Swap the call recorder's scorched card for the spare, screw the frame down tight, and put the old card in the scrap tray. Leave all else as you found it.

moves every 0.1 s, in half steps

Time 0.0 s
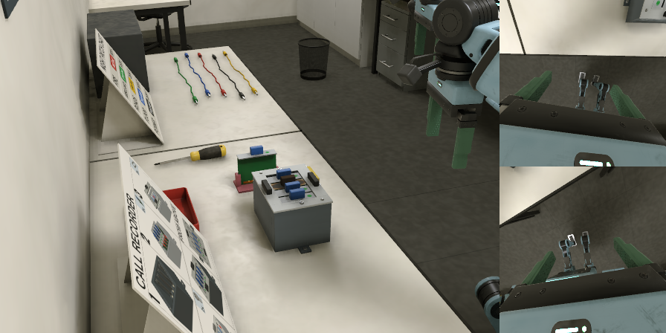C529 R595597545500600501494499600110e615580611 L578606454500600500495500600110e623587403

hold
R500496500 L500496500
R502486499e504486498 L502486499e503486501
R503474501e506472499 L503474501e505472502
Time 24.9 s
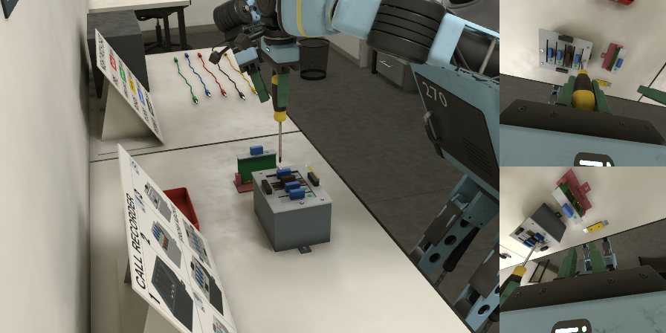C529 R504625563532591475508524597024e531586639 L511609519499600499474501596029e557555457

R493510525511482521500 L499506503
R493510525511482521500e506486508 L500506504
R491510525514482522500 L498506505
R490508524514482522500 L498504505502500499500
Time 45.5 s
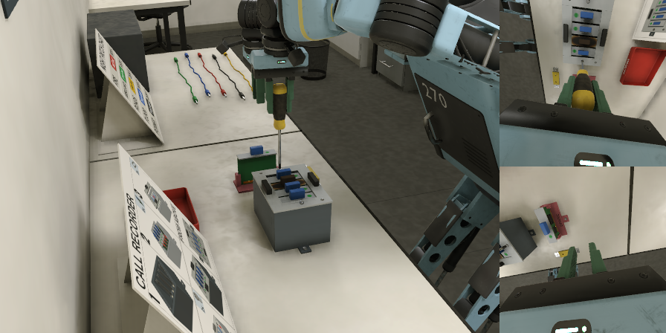C529 R500629575500600500474500596024e535583644 L511614521499600500401499485029e558552459

L501504497500484500500
L499504503497484499500
L498504501497484499500
L501506497500484500500
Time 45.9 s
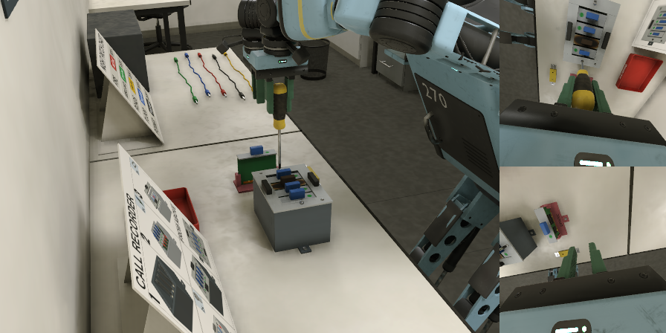C529 R500629575500600500474500596024e535583644 L510614521499600500404499473029e558551460

L501504497500484500500
L501504497500484500500
L497506499499482498500
L499504503497482499500
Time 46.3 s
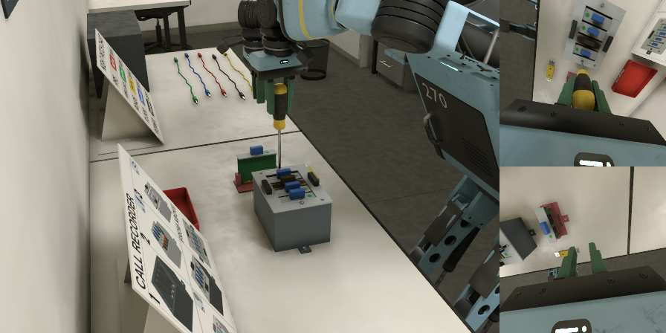C529 R500629575500600500474500596024e535583644 L510614520499600500408499461029e558551459

L498504501497484499500
L501504497500486500500
L501504497500484500500
L501504497500484500500
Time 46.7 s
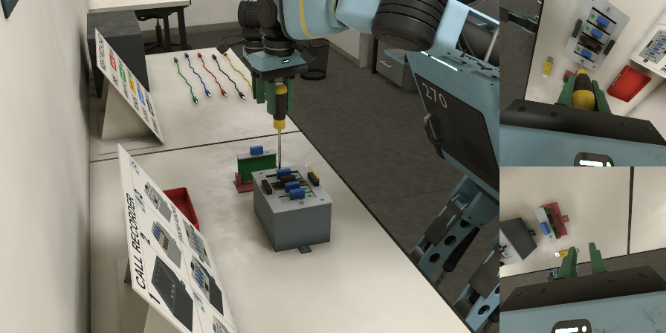C529 R500629575500600500474500596024e535583644 L510614520499600500413499451029e559550460

L499504498499484498500
L500504500497484499500
L502506499498484501500
L503504501498484501500
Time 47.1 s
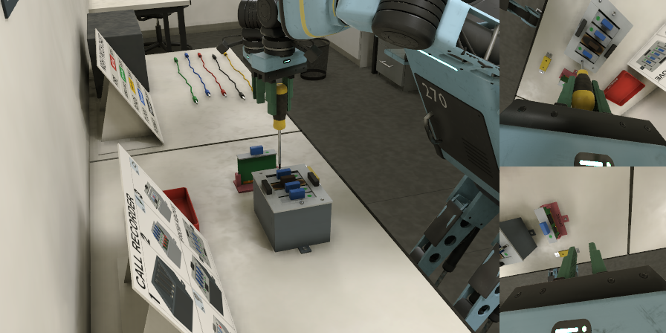C529 R500629575500600500474500596024e535583644 L510615520499600500419499441029e559549460

L499504498499484498500
L499504498499484498500
L501504497500484500500
L503504501498484501500
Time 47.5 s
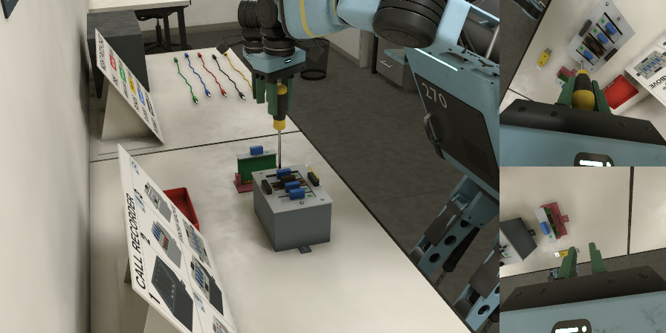C529 R500629575500600500474500596024e535583644 L510615520499600500427499431029e559549460

L501504502497482499500
L499504498499484498500
L499504498499484498500
L501504497500484500500
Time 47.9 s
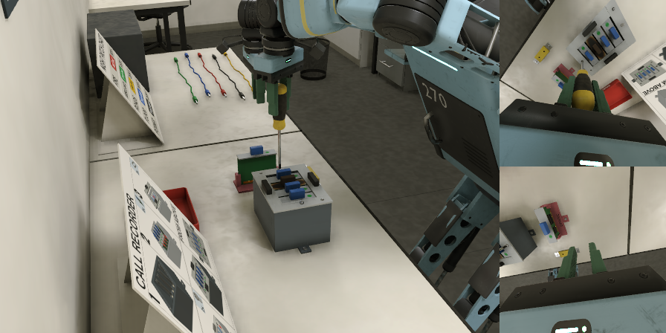C529 R500629575500600500474500596024e535583644 L510615520499600500435499424029e559548461

L501504497500484500500
L499504498499484498500
L501504502497484499500
L501504502497484499500
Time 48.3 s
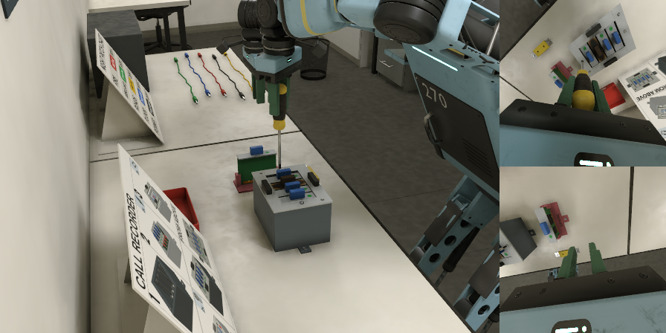C529 R500629575500600500474500596024e535583644 L510615520499600499446499416029e560547462

L501504497500484500500
L501504497500484500500
L499504498499484498500
L499504498499484498500
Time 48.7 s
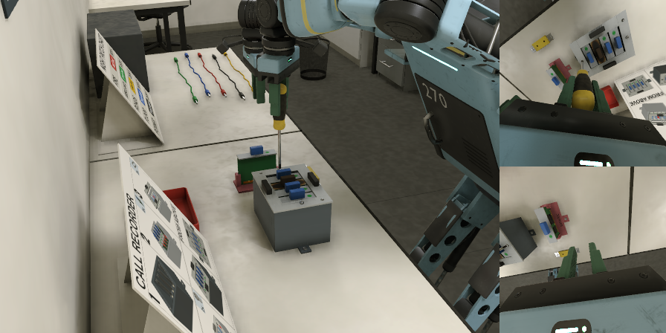C529 R500629575500600500474500596024e535583644 L510615520499600500457499410029e560547462

L499504498499484498500
L503504501498484501500
L503504501498484501500
L499504498499484498500
